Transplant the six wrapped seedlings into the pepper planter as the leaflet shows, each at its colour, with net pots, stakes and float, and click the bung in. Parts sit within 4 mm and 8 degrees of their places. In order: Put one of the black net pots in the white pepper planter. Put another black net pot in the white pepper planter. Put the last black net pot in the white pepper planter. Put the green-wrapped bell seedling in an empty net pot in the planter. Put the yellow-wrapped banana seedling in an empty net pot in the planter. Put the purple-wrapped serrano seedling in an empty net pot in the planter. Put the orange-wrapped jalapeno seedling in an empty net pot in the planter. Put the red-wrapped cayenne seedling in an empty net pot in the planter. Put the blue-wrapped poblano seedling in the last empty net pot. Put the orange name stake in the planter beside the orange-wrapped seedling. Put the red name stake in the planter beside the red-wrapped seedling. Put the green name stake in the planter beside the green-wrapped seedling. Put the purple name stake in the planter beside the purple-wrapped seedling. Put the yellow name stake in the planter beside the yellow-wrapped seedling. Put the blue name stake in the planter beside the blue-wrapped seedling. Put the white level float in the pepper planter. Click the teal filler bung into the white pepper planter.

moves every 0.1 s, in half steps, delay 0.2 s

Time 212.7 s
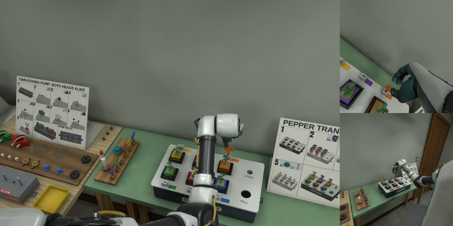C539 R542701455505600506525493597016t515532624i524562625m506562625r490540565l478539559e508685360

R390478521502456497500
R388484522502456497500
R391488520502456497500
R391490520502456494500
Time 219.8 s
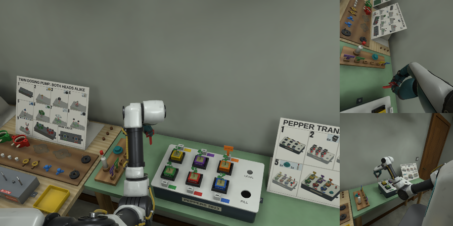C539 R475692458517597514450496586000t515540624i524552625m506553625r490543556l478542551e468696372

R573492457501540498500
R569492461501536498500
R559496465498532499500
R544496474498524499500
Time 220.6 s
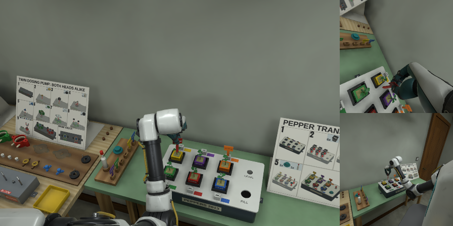C539 R498691446523597505489497599000t515540624i524552625m506553625r490543556l478542551e483699364

Rt501512496
hold
B496502500
B485506499
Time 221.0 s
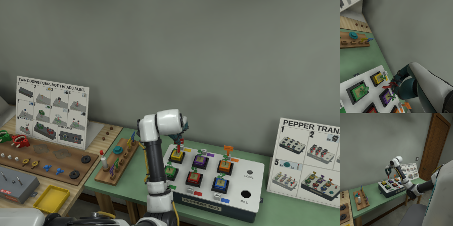C539 R499691445523597506490497599000t515540624i524552625m506553625r490543556l478542551e483699363

B471510498
B464512497
B469511498
B483506499
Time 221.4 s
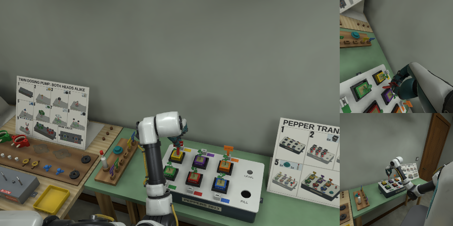C539 R497692441523597505490497599000t514540624i524552625m506553625r490543556l478542551e481699358

hold
hold
hold
hold
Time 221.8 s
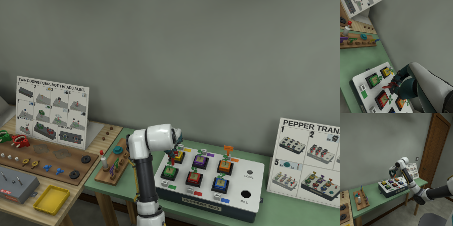C539 R494690430523597506490496599000t514540624i524552625m506553625r490543556l478542551e478698349

hold
hold
hold
hold
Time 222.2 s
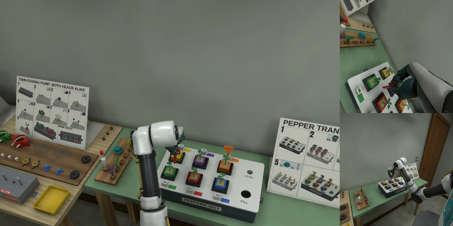C539 R494691431523597506490497599000t514540624i524552625m506553625r490543556l478542551e478699349

hold
hold
R507496490500506500500
R515496477500514500500
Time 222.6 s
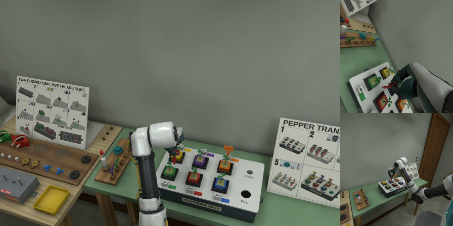C539 R494691431523597506490497599000t514540624i524552625m506553625r490543556l478542551e478699349

R526500464501522498500
R535504458501526498500
R539512456500530500500
R541520455500532500500
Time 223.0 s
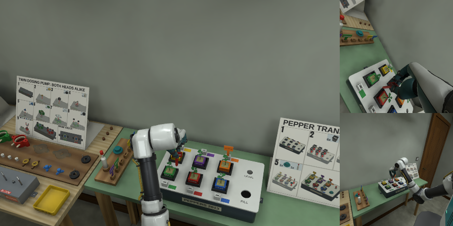C539 R498691427524597503500496600000t514540624i524552625m506553625r490543556l478542551e482700345

R536534459498530499500
R526542467499526497500
R515542481501520498500
R507536490500512500500
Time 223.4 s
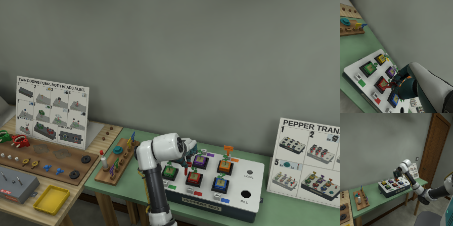C539 R506696419524597498520497598000t514540624i524552625m506553625r490543556l478542551e487702336

R499522497500506500500
R498514499m500493496
hold
hold
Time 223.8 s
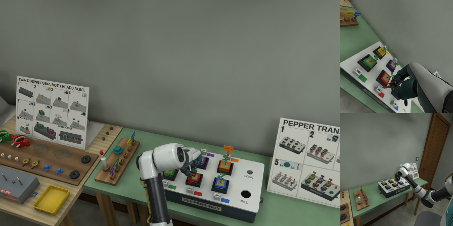C539 R508703417524597497528496596000t514540624i524552625m506553625r490543556l478542551e486705332

hold
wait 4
R498498496500502500500
R497502493500506500500
R498506492501510498500
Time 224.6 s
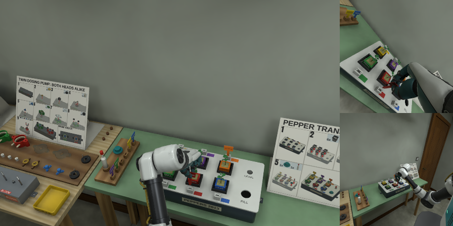C539 R508704417524597497528496596000t514540624i524552625m507553625r490543556l478542551e486705332

R498508492501512498500i498494498
R497508493501510498500
R498510496
R497510498
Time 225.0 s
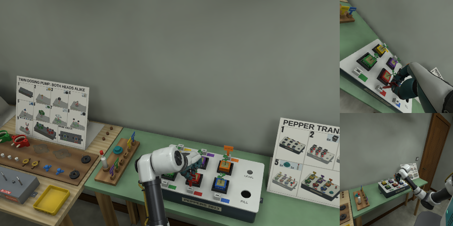C539 R508706416525597496534496594000t514540624i524552626m507553625r490543556l478542551e483706331

R498510499
R497510501
R497510501
R497510498
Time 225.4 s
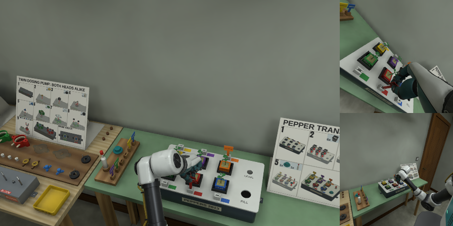C539 R508708416525597496535495594000t514540624i523552626m507553625r490543556l478542551e483707330

R497508498
R498510499
R498508499t501507498i499497499m499497499
R498506499t499500500i500499500m500499500
